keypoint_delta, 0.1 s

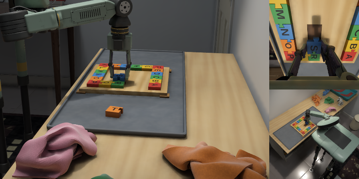R -49 461 1450, 0 100 0, 99 0 -10, 42. Base. Camera 517, 0 34 94, 100 -1 0

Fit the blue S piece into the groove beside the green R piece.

R500507500509500499491500501 B500500500
